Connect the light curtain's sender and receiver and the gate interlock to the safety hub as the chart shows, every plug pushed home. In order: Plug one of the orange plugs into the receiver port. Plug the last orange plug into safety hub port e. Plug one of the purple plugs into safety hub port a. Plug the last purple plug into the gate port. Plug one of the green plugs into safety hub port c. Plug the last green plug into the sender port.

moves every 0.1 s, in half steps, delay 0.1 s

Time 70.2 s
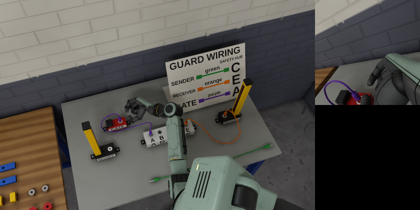C558 R461822441421553470470509595012t522534628i524577631m508553587r487549577e523801344

R500500500m500500502
R500496500t500499500i500501499
R500480500505500497500t500499500m500500501r500500501
R498460497510500494500i500501500
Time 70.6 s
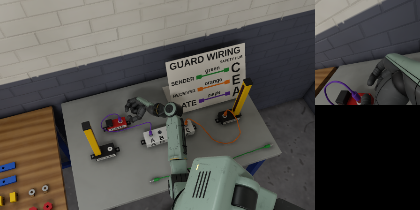C558 R461821441421554470470509595012t522535628i524578630m508552589r487548579e523801345

R492442488516500488500
R487432480520500483500
R474430462522498479500
R462440444522498474500
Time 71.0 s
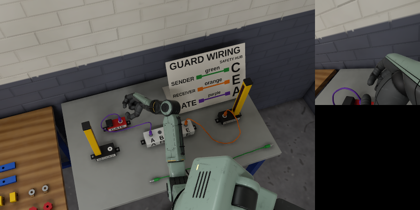C558 R459808438428566479471500596012t522534628i524579631m508552590r487548580e521802342

R453456430520498475500
R448472422517498478500
R452486428513498483500
R461496442509498487500
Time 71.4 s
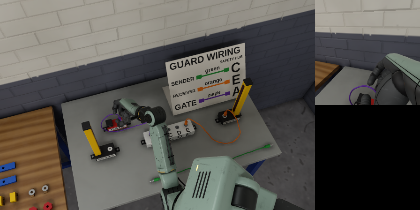C558 R449800423442580489470491595012t522534628i524579631m508552590r487548580e516806334

R471502454505496492500
R479502466502496496500
R488502481
hold
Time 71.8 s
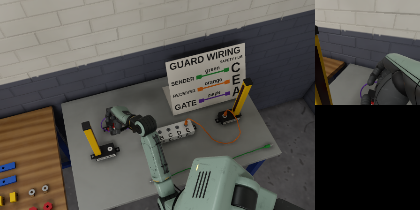C558 R443801414446584492468489594012t522534628i524579631m508552590r487548580e513808327

hold
hold
B497500500
B490500500
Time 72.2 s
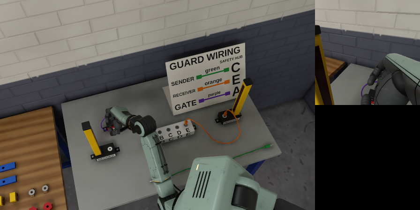C558 R443801414446584491468489594012t522534628i524579631m508552590r487548580e513808327

R502498499 B479500503
B468500508
B459499513
R503496498500500500500 B452498514
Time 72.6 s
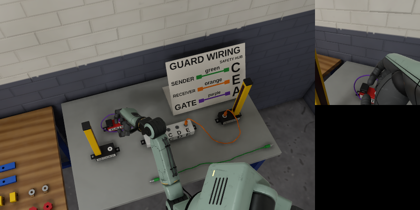C558 R456801412446584492470490595012t522534628i524579631m508552590r487548580e522808324

B447498512
R500500500 B445498509
R502500499 B445497508
B446497507
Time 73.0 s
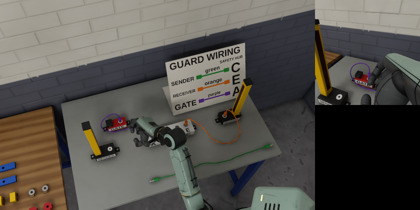C558 R475801399446584491468490594012t522534628i524579631m508552590r487548580e541808313

B450497503
B457497501
B465498499
B474498497
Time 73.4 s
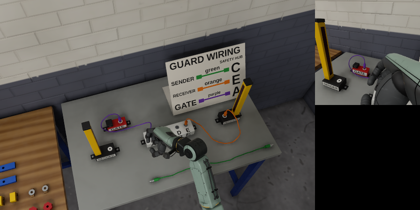C558 R492800387446584491467490594012t522534628i524579631m508552590r487548580e560808302

B485498498
hold
hold
hold
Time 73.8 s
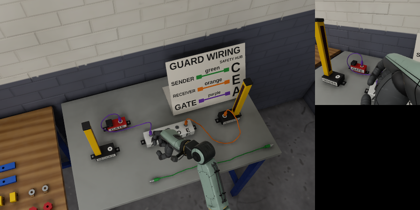C558 R497800385446584491468490594012t522534628i524579631m508552590r487548580e567808299

hold
hold
hold
hold
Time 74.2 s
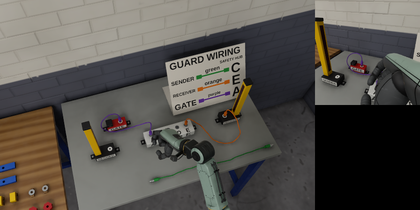C558 R497800386446584491468490594012t522534628i524579631m508552590r487548580e567808299

R506514491499502498500 B500500500
R515526483
R522536474500504496500
R527546468500506493500
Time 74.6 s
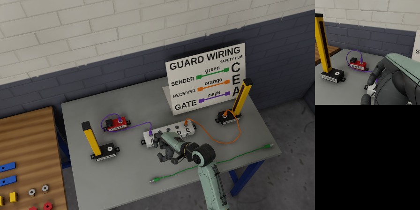C558 R499805383447584491469491594012t522534628i524579631m508552590r487548580e568809296

R530558465501508490500
R529566460501508487500
R528568458500506486500
R523564462499504487500
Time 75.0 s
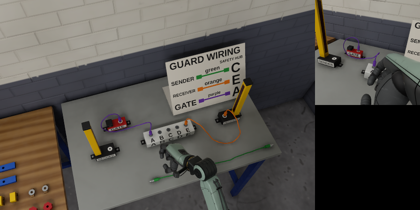C558 R506818375454589494473493596012t522534628i524579631m508552590r487548580e573813283

R513558468498500489500
R503552475496498490500
R492540484496498493500
R486530490496496498500
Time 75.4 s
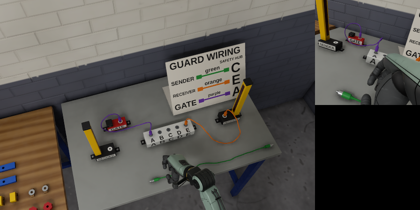C558 R508831368461592492473497596012t522534628i524579631m508552590r487548580e576815273

R491516496
hold
hold
R491506496499500498500
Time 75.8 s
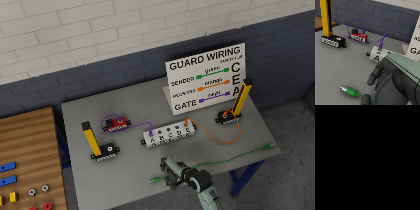C558 R507834367462592491472498596012t522534628i524579631m508552590r487548580e576815273

R479514492
R472518489
R469522489
R473522491
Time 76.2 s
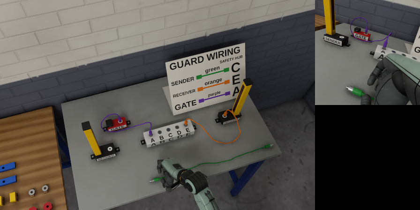C558 R502837366463592490472499596012t522534628i524579631m508552590r487548580e576815273

R480522494
R488518496
R495516496
hold
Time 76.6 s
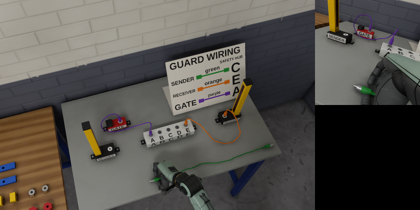C558 R498841365463592490472499596012t522534628i524579631m508552590r487548580e576815272

R500502500
Rt500501500i500498500
Rt500505500i500495500
hold
Ri501495500
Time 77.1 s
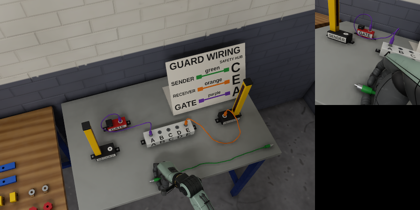C558 R498842364462592490472499596010t523536628i524577631m508552590r487548580e576815272

Ri501495500
Ri501495500
Rt499501500i500495500
Rt500498500i500499499
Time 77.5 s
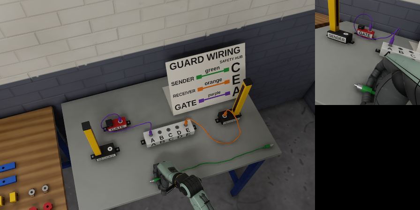C558 R498842364462592490472499596003t523539628i525571631m508552590r487548580e576815272

Rt500501499i500498498m500500498r500500498
Rt501504498i501496497m500499496r500500496
Rt501506498i501495498
Rt501507498i501494498m500500496r500500496
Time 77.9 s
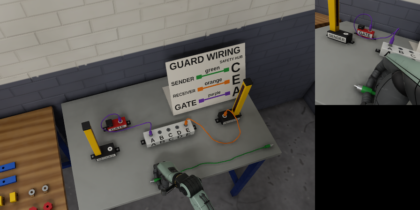C558 R498842364462592490472499596002t522539628i525569630m508552588r487549578e576815272

Rm500500496r500500497
Ri501494498m500500496r500500497
Rm500500496r500501497
R500498500t500508497i501493497m500500496r500501497
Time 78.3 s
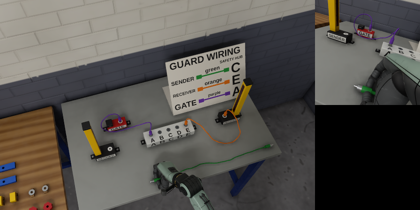C558 R498842364462592490472499596001t523540628i525568630m508552582r487549574e576815272

R500492500t500509496i501492496m500500496r500501497
R500484500t501509496i501491496m500501497r500501497
R500476500504500502500t502510496
R500468500508500505500m500502499r500501498
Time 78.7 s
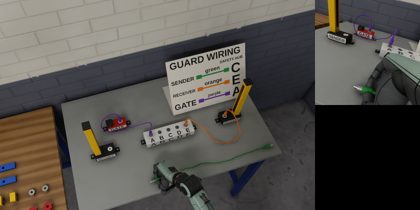C558 R498840364462592490472499596000t522541628i524568630m508552577r487550570e576815272

R501450502515494502500
R502430503525488498500
R503420508535484495500
R504420510541478490500i502490495m500500499r500501500
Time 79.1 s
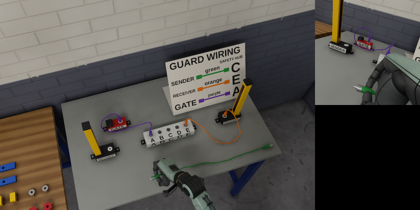C558 R498829365462592500468487594001t522541628i524568631m508554576r487551568e576815271

R505424516544476487500
R508430523547478484500
R509442537548482479500
R512456549546484475500
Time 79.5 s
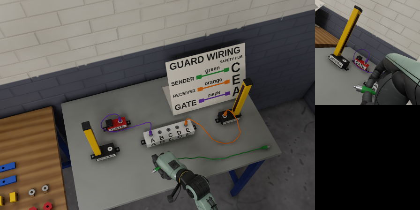C558 R500812370469592526450461578001t522541628i525568631m508554575r487552568e576815272

R513470558544484472500
R515484561543486468500
R516494566541488464500
R514502567540490463500
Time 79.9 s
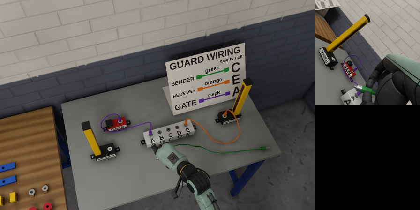C558 R504804384485583553432452555001t522541628i525568631m508554575r487552568e574814276

R514506567539490461500
R515508569538490459500
R514512574535492459500
R512518578535492459500
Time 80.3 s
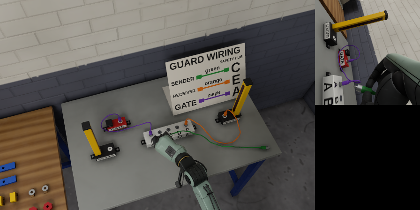C558 R508805400503566575414463536001t522541628i525568631m508554575r487552568e571813281

R510524579531494459500
R509532577525494461500
R507540567518494465500
R506548551512496471500
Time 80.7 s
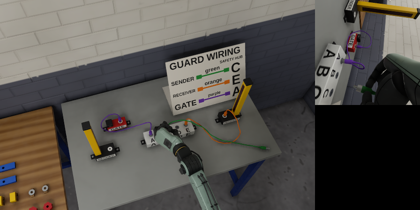C558 R511809419516544588404486524001t522541628i525568631m508554575r487552568e568811290

R504546533504498481500
R504538517499500491500
R502522506
hold
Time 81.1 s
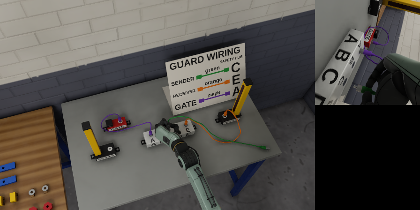C558 R513818427521537591403500523001t522541628i525568631m508554575r487552568e567810294

hold
hold
hold
R499506498500500507500t502512495i502489494
R502512499499500513500t502513494i502488493
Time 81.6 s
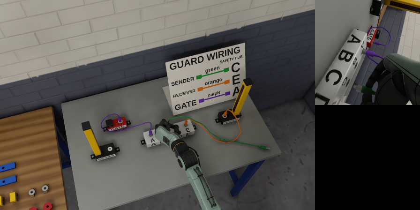C558 R513819427521537590403500523001t522541628i525568631m508554575r487552568e567810294

R503512498500500512500t502514494i502487493
R502510499500500507500
R500510500499500503500i503487493
R500506500
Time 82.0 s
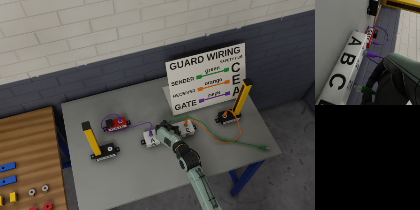C558 R513822427518539590403492523001t522541628i524568631m508554575r487552568e568810293

R500508500
R500508500
R500510500
R502514499
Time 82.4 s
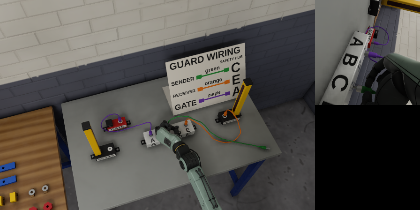C558 R513823427518539590403492523000t522541629i527568631m508554575r487552568e568810293

R503514501
R503516501
Rt505514493
hold
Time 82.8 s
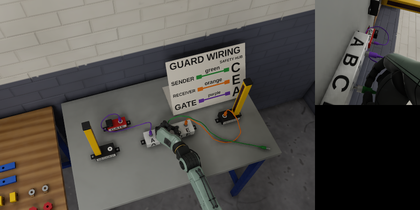C558 R513823427518538591403491523000t521542629i527568631m508554575r487552568e568810293

hold
R502514499505498504500
R502512499510498508500
R502510499511500510500
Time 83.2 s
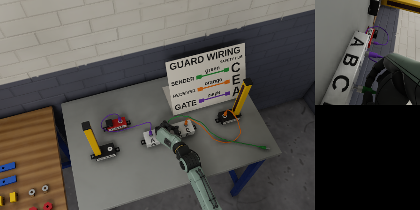C558 R513823427517537591403489522000t521542629i527568631m508554575r487552568e568811292

R502506499513500509500
R503504498509500506500
R503504498505500504500
R502506499504500502500
